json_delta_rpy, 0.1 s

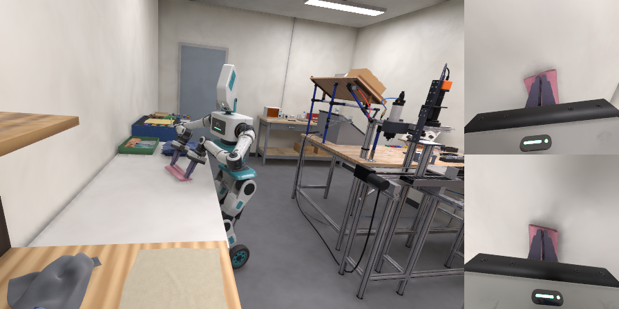R 438 -119 850, 42 6 -90, -91 2 -42, 4. L 419 123 850, 42 -6 -90, 91 0 42, 4. Base. Camera 953 1465 1455, -52 -80 -29, -85 52 9

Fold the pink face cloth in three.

{"right": {"position": {"x": -2.5, "y": 0.5, "z": 0.1}, "grip": 0.02}, "left": {"position": {"x": -1.8, "y": -0.3, "z": 1.1}, "rotation": {"roll": -0.2, "pitch": 0.1, "yaw": 0.3}, "grip": 0.02}}
